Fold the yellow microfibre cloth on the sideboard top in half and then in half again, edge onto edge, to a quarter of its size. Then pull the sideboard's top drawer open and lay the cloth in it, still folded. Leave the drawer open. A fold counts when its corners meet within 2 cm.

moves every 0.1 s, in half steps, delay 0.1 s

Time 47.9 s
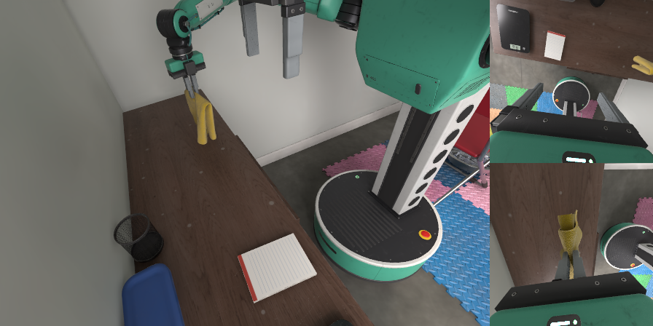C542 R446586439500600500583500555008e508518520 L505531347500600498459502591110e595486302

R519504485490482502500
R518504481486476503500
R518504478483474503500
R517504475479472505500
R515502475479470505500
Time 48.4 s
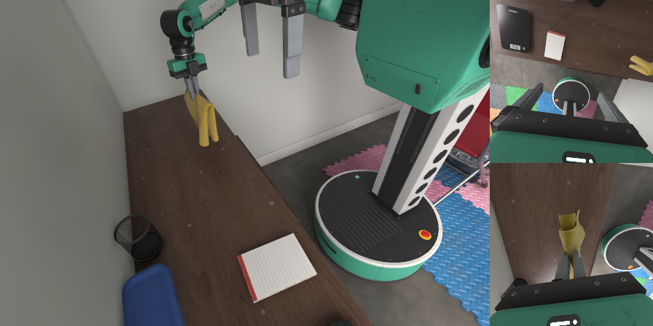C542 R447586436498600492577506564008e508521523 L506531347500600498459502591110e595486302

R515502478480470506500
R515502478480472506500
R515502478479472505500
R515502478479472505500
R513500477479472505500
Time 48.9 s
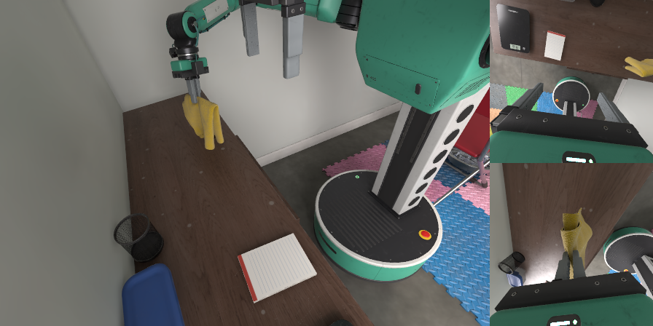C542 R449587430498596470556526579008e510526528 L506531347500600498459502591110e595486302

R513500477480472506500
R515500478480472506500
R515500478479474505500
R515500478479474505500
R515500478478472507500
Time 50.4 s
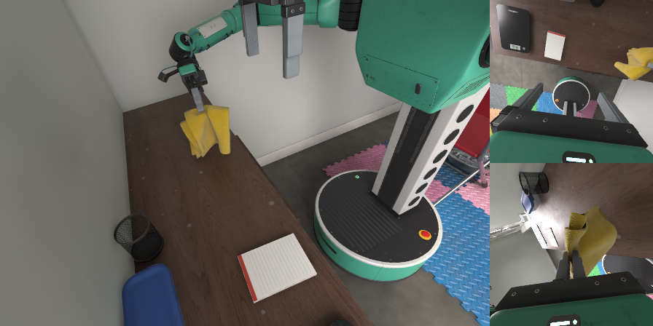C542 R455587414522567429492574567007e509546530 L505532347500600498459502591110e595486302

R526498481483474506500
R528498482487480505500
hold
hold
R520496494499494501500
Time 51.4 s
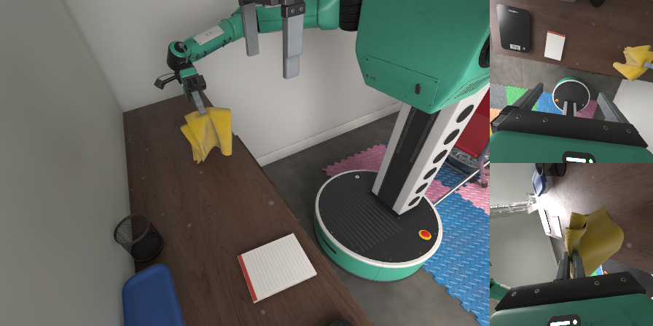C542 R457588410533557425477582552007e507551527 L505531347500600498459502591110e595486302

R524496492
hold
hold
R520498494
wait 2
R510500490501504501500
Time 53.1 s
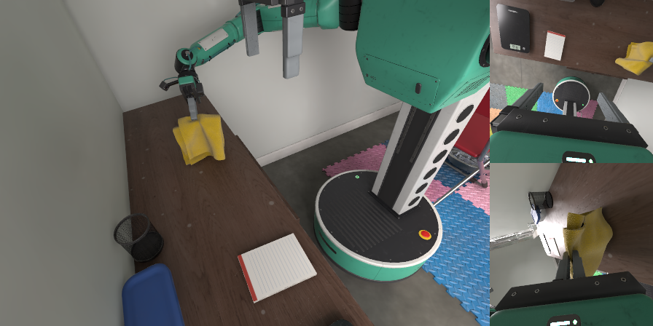C542 R446598420512559420491581558007e512553534 L506531347500600498459502591110e595485302

R504542555508498500500e476524456
R502546554510498501500e473522453
R503550549511498502500e468520449
R503556547514498502500
R503556544516498504500
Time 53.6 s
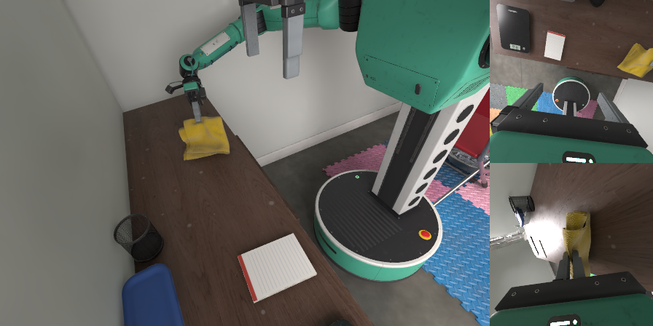C542 R443611436511566425490575565007e516554539 L506532347500600498459502591110e595486302

R503560541520498502500
R502562540521498503500
R504552531519498504500
R506538520514498502500
R506520508
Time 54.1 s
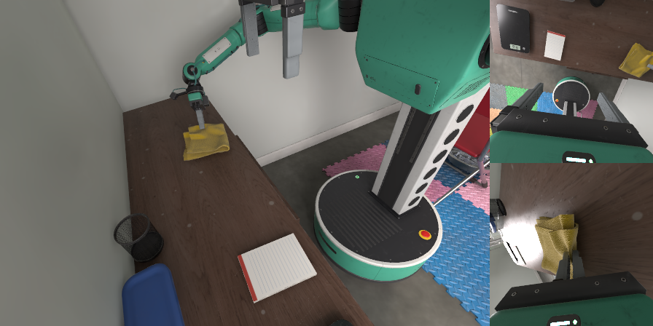C542 R442626447510577437488564576006e516556540 L505532347500600498459502591110e595486302

hold
R511500497503498500500
hold
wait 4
R510500495
hold
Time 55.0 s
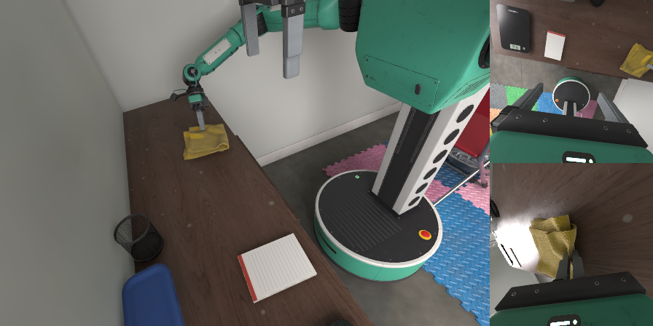C542 R442628448510579439488562578006e516556540 L506532347500600498459502591110e595486302

hold
R511500494
hold
R511500494500498500530
R511498494
hold
R510496498504498501500
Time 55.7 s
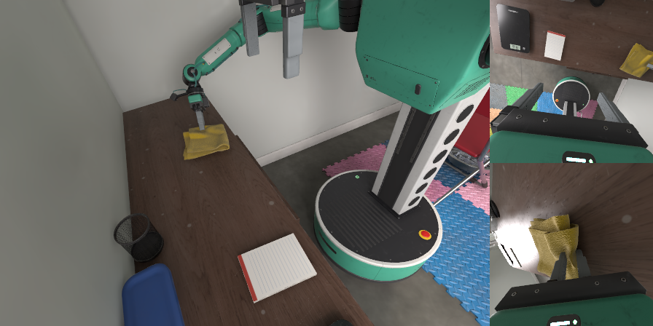C542 R441628448510579439489562578031e516556540 L506532347500600498459502591110e595486302

R510494504509498502500
R509488511514496502500
R506480517520498502500
R506468520526498505500
R502464510530496506500
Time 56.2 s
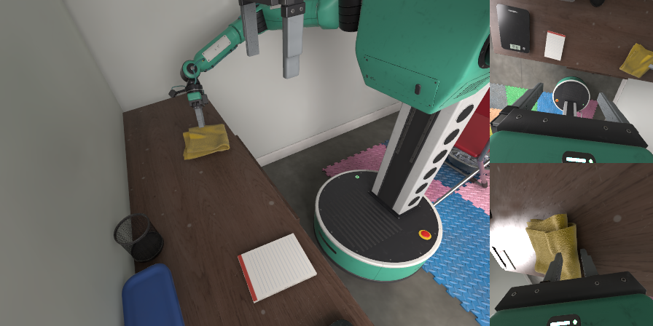C542 R441625452508584447488554583036e516553540 L505532347500600498459502591110e595486302

R494470492528496505500
R486478474528496505500e426484380
R479478464534494504500e424484361
R477472457538492506500e422488343
R481472453540492507500e426488330
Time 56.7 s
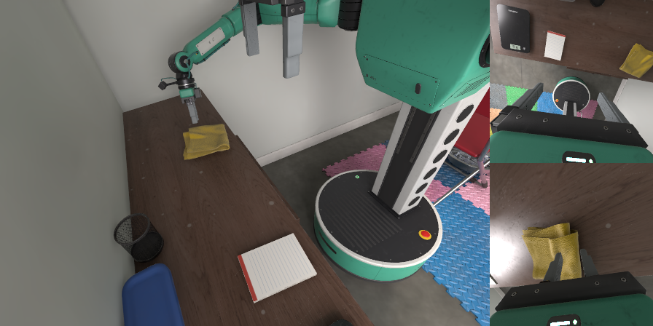C542 R435618451505596472485529595036e509544531 L505531347500600498459502591110e595486302

R490474452536490506500e438494337
R501478457527490503500e450506350
R518490465518488501500e460512370
R529500472e469524395
hold
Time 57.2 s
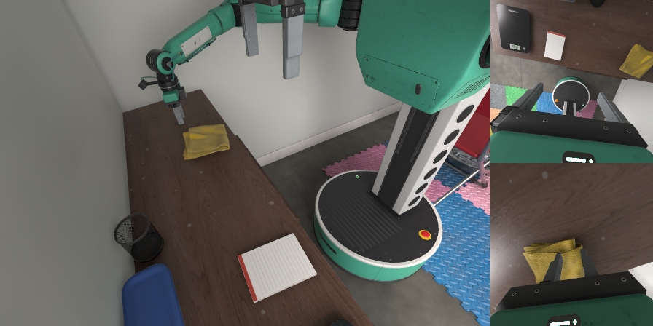C542 R425611445501600499485501599036e501536512 L505532346500600498459502591110e595486302

R540508474
hold
hold
R540506472
R540508472
hold
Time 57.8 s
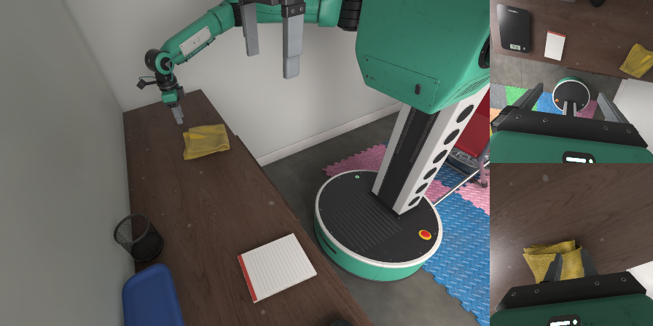C542 R424611445500600500485500599036e501536512 L505531346500600498459502591110e595486302

R541506473
hold
hold
R540530472501488496497
R540556469
R541576467
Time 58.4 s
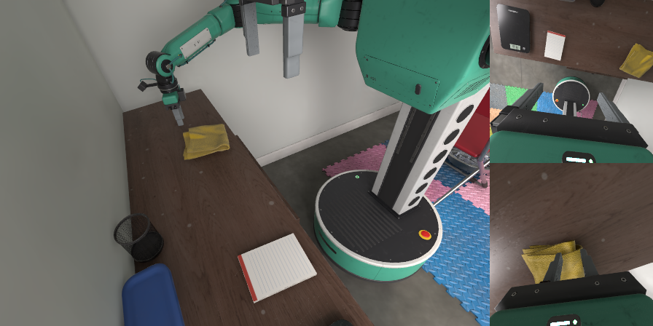C542 R424615445501600500485500599033e501537511 L506531347500600498459502591110e595486302

R541578467500486497500
R541566470
R544546470
R544524470
hold
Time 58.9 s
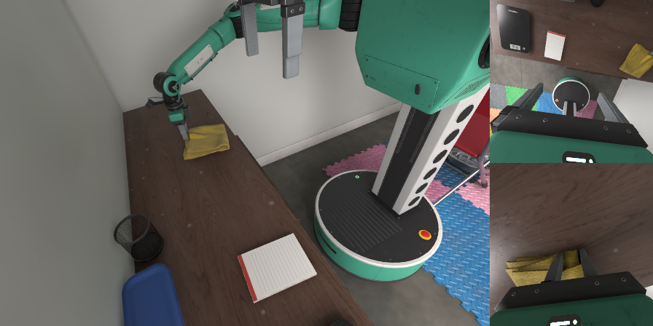C542 R424630444501600500485500599033e499545508 L505531347500600498459502591110e595486302

hold
hold
hold
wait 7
R543508469498486496490
R543508469498486496490
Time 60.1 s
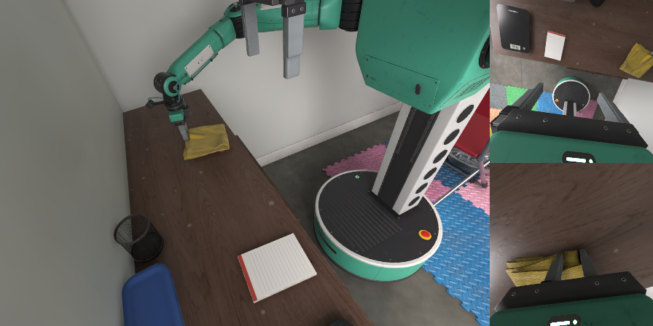C542 R424630444501600500485500599033e499545508 L506531347500600498459502591110e595486302

R544508470500488497490
R545508469501488496490
R544508470501486496490
R544508470500486497493
R544508470500486497495
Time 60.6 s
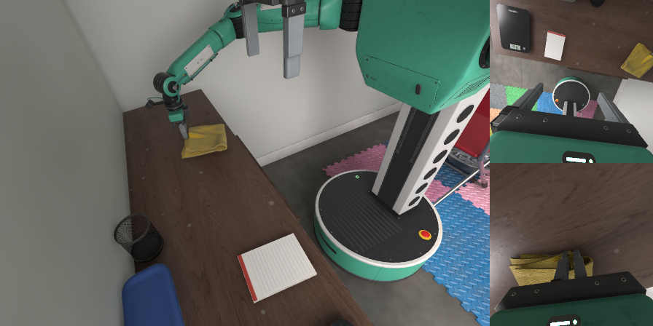C542 R424630444501600500485500599008e499545508 L506531346500600498459502591110e595486302

hold
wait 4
R544508470501486496517
R544506470
R545502469
R545496469
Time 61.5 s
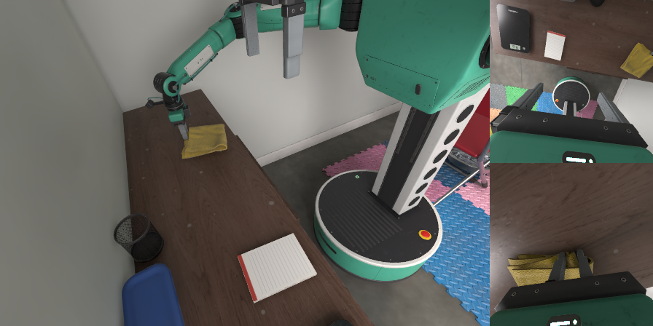C542 R424630445501600500485500599024e499545508 L506531347500600498459502591110e595486302

R541478467
R538460465
R543450447
R552454429
R556462410
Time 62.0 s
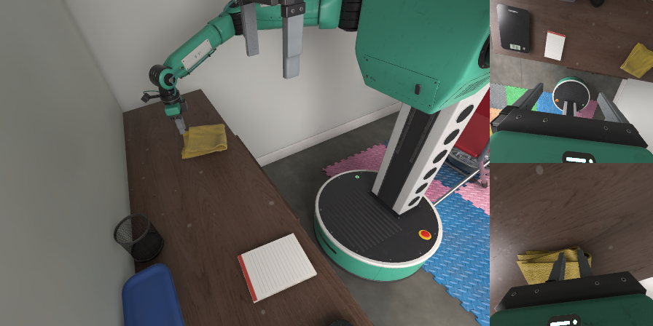C542 R423622443501600500486500599024e499542508 L505531347500600498459502591110e595486302

R560472403
R564484396
R564494396503482497500
R564500407
R564502425
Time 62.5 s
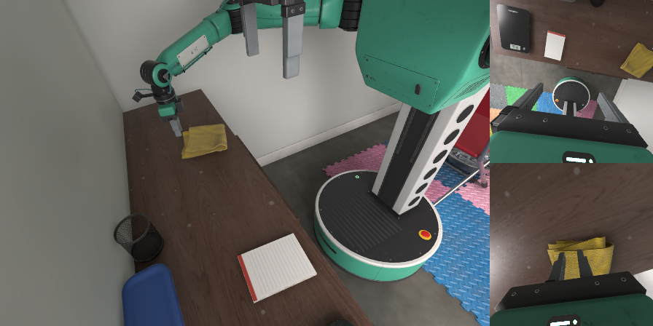C542 R426613426501600500485500599024e497538497 L505531347500600498459502591110e595486302

R560504447
hold
hold
hold
R565524471500484497500
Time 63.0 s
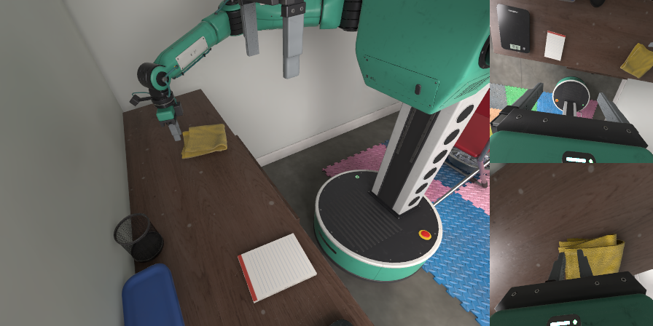C542 R427613420501600501486499599024e496538492 L505531346500600498459502591110e595486302

R574542476
R577558479500486497500e492550432
R574562479
R564554478
R554540477
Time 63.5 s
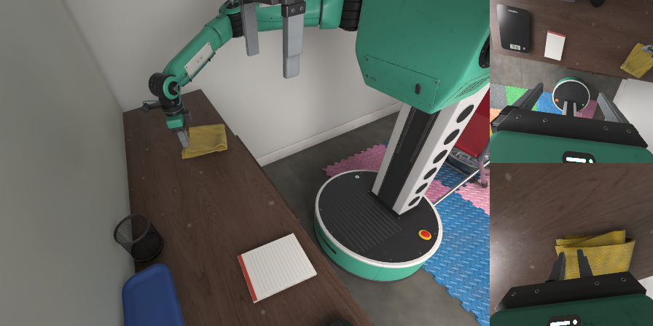C542 R432622420500600500486500599024e496541495 L505531347500600498459502591110e595485302

R546522477
R547510478
hold
hold
hold
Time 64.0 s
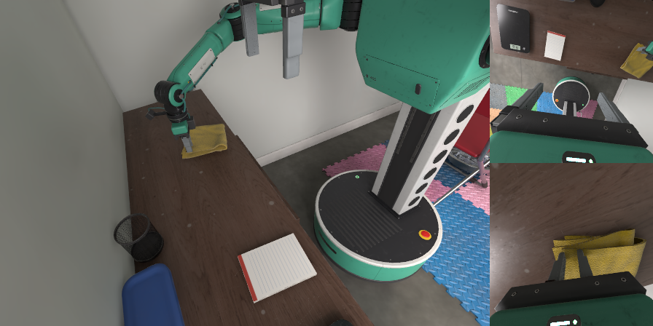C542 R433627420500600500485500599024e496543495 L505531346500600498459502591110e595486302

hold
R546506477
R546508477
hold
R547508476
R547508476
hold
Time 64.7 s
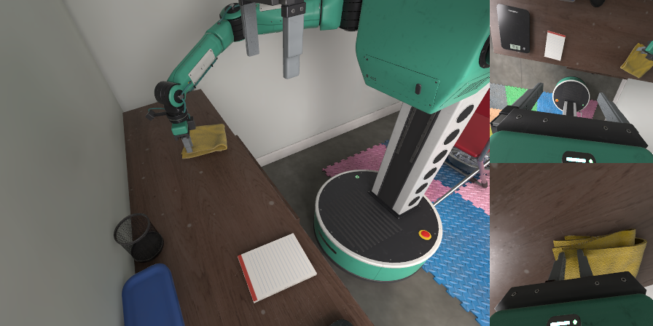C542 R433628420500600500485500599024e496543495 L506531346500600498459502591110e595486302

hold
hold
R546508477
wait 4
R549508477501488496490
R549508477501488496490
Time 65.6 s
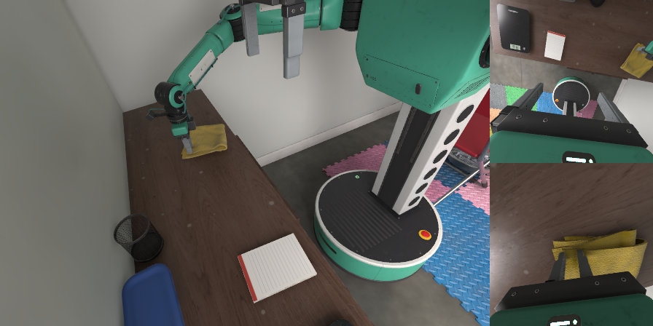C542 R433628420500600500485500599024e496544495 L506531346500600498459502591110e595486302

R547508476500486497493
R547506476500486497493
R546508477
hold
hold
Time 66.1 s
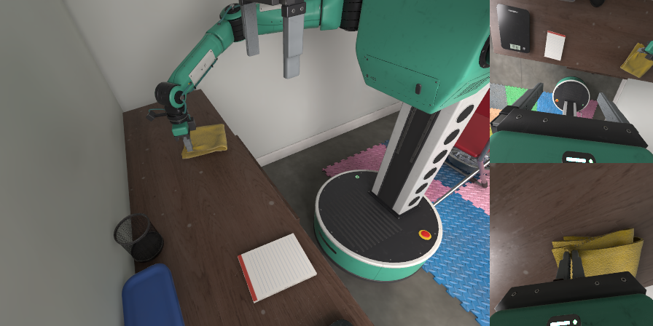C542 R433628420500600501485499599005e496544495 L506531346500600498459502591110e595486302

hold
hold
R547508476
hold
hold
hold
hold
R546510477
hold
R547508476
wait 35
R546498477
R546486477
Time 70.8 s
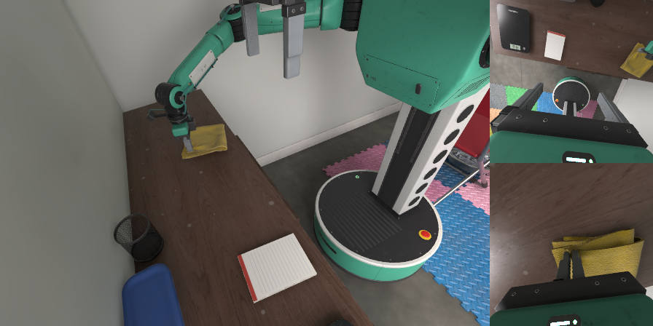C542 R433628420500600501485499599005e496544494 L506531347500600498459502591110e595486302

R544472476
R546464474498488496495
R547468476
R546478477
R546492477
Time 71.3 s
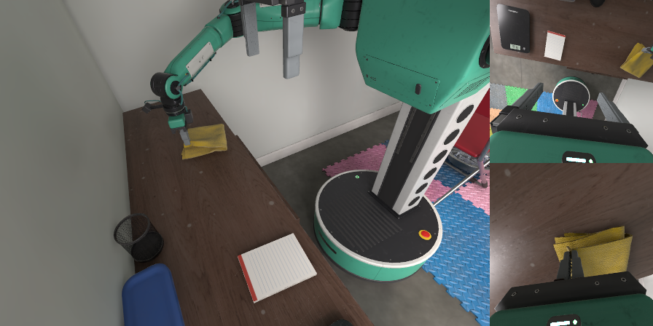C542 R433620420500600500486500599003e497540496 L506531346500600498459502591110e595486302

hold
hold
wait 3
R544510464500486497500
R541516453
R542526454
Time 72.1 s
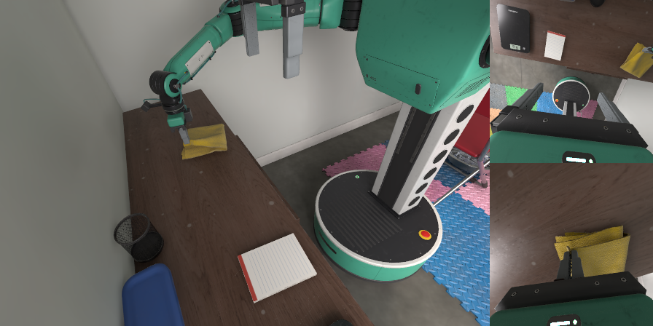C542 R433619419500600500486500599003e496540495 L506531347500600498459502591110e595486302

R545534466
R546536474
R549530477500484497500
R551520477
hold
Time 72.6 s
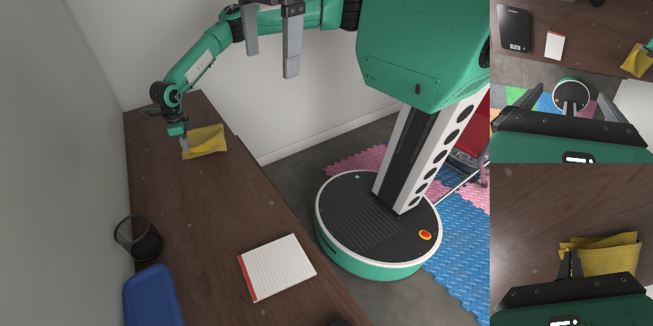C542 R431626417500600500486500599003e496544491 L505531346500600498459502591110e595486302

R553504472
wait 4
R553504472
hold
hold
R554504471
hold
R554504471501484496525
hold
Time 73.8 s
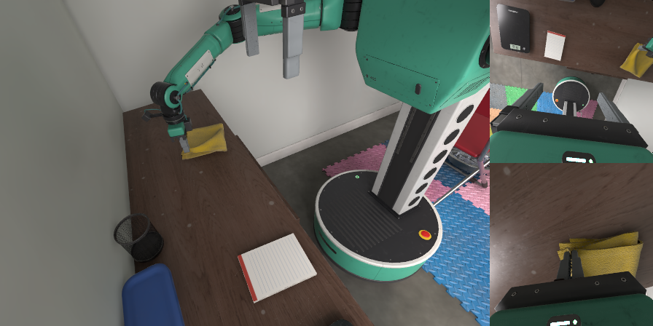C542 R431626417500600500485500599003e496544491 L505531346500600498459502591110e595486302

hold
hold
hold
R555504470
R557502465
R557498462
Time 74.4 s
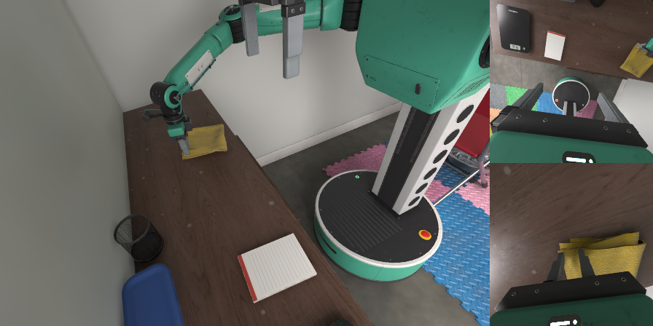C542 R431626416500600500485500599028e496544491 L505531346500600498459502591110e595486302

R555484464
R554466468
R547452473
R535448477
R535460477 L504500504
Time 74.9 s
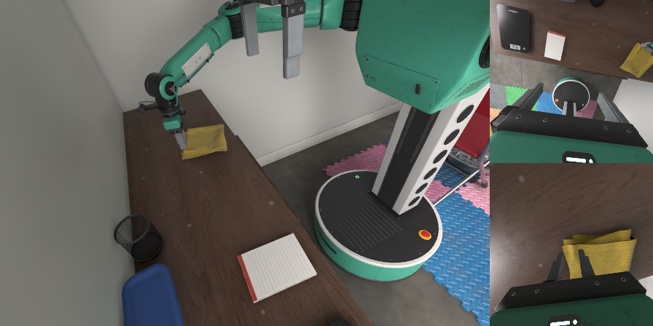C542 R430617415500600500486500599028e496540491 L506531346500600498459502591110e595486302

R546486474501482496500
hold
R557508468
hold
R561518469500482497496
R567534469
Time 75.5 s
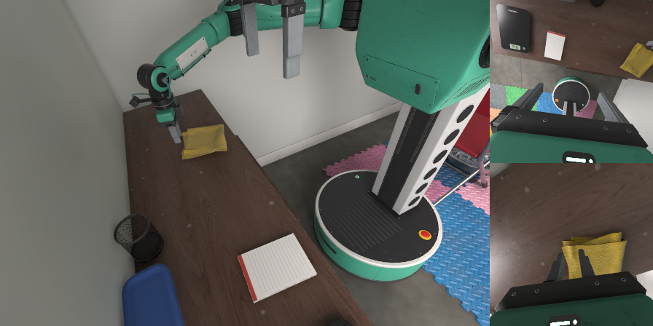C542 R428612416500600500486500599028e496538491 L506531346500600498459502591110e595486302

R570552472501484496500
R568564470
R565562471
R560546471
R556528472
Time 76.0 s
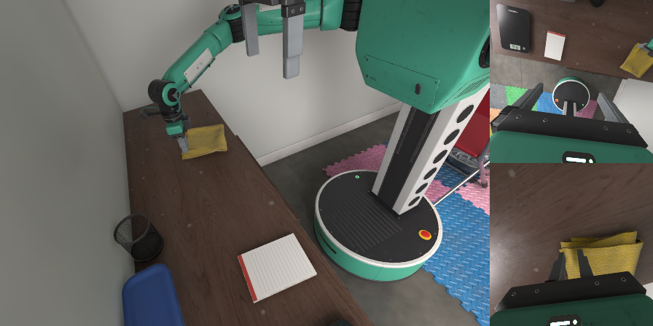C542 R431625416501600500485500599024e496543491 L505531346500600498459502591110e595486302

hold
R554506471
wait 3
R554506471
R554508471
R555510470
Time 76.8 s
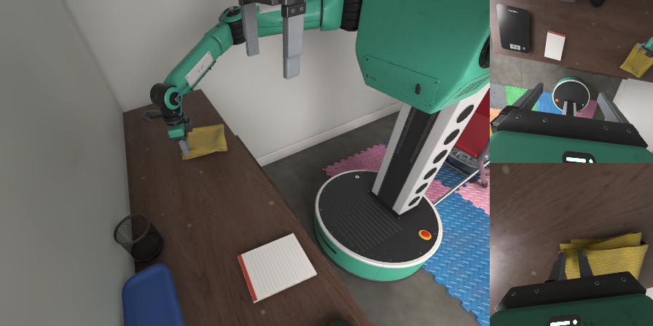C542 R431627416501600500486500599024e496545491 L506531346500600498459502591110e595486302

hold
hold
R554506471
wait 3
R555508470
hold
R554508471
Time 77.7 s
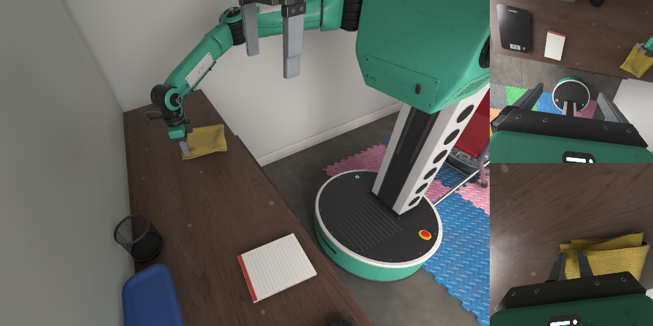C542 R431628416500600500486500599024e496545491 L506531347500600498459502591110e595486302

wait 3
R555506470500484497490
R555508470500484497490
R554508471498484496490
R554508471498484496493
R554508471498484496495
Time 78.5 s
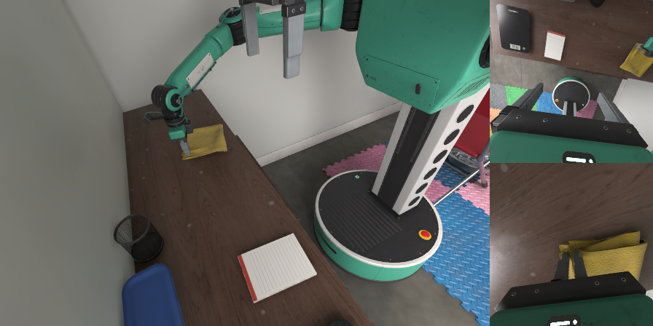C542 R431628416500600500485500599011e496546491 L506531347500600498459502591110e595486302

hold
hold
hold
hold
R554508471
hold
hold
hold
hold
hold
hold
hold
hold
hold
hold
hold
R554510471
R554508471
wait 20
R553510470
hold
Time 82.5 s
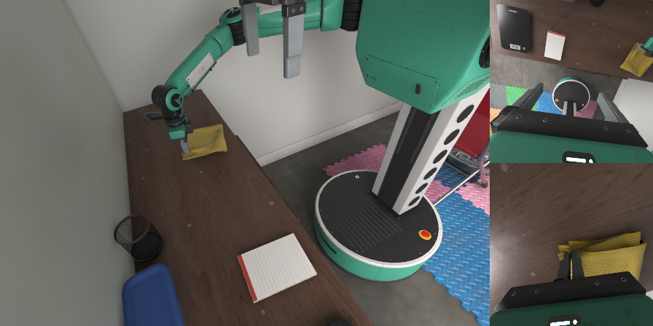C542 R431629416500600500485500599004e496546491 L506531347500600498459502591110e595486302

R554508471
hold
hold
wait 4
R553490470501486496500
R554474468
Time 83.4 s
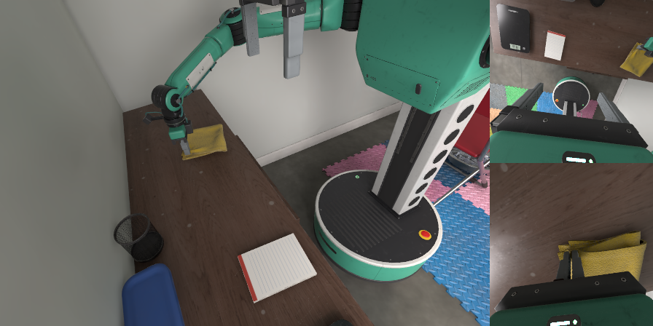C542 R431629416500600500485500599004e496546491 L506531347500600498459502591110e595486302

R554462465
R555462461
R556488454
R559522451
R558540458
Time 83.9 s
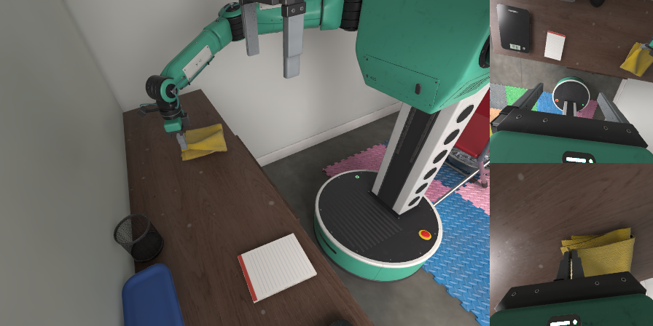C542 R431620414500600500486500599004e496542490 L506531347500600498459502591110e595486302

R557538468
R554522474
hold
hold
hold
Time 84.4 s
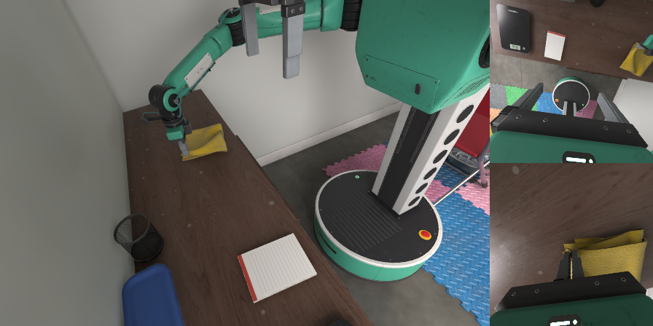C542 R431627413500600500486500599004e495545488 L505531347500600498459502591110e595486302

hold
R558506469
hold
R558506469
R558506469
hold
R558506469
hold
R558506469500482497524
hold
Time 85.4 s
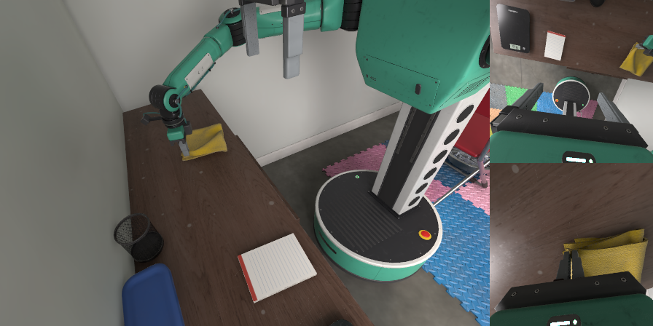C542 R431627413500600500486500599004e495545488 L506531346500600498459502591110e595486302

hold
hold
R557504468
R558502467
R558500464
R558496461
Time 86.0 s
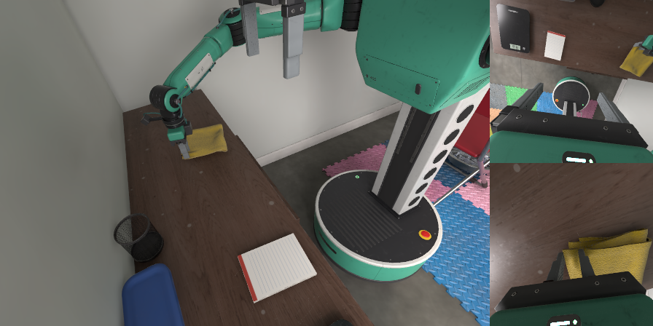C542 R432627412500600500485500599028e495545488 L506531346500600498459502591110e595486302

R559484462
R558466467501484496500
R556456484
R557460509500486497500
R556466533
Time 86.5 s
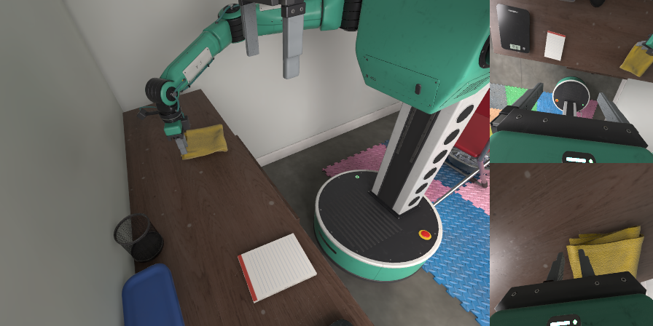C542 R432619411500600500486500599028e496542488 L505531346500600498459501591110e595486302

R554464545500488497500
R553468552
R550478557501490499500
R545490563e500510500
R541500568501492499500e499516499
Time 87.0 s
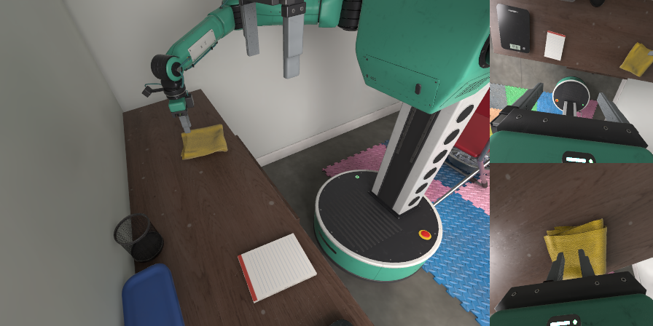C542 R436610429499600500486500599028e499537507 L506531347500600498459502591110e595486302

R536504561
R533506547
R526502524
R521502506501496499500
hold
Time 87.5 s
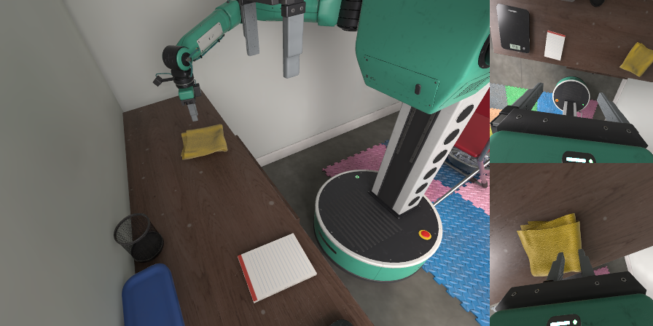C542 R439610445500600500485500599028e505536522 L506531347500600498459502591110e595486302

hold
hold
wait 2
R515500492
hold
R515500492
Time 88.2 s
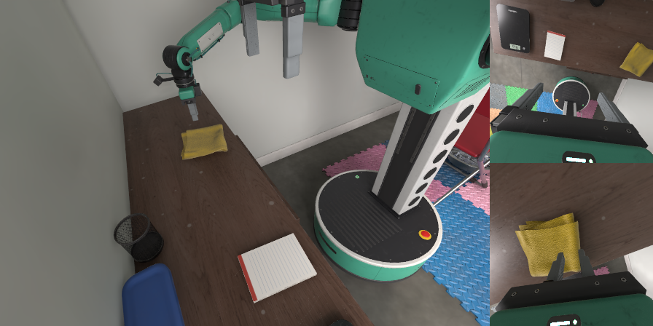C542 R439610446500600500485500599028e505537522 L506531347500600498459502591110e595486302

hold
hold
R527522492494498497536
R534546493487500496500
R537564493484502496500
R534570493484502496500
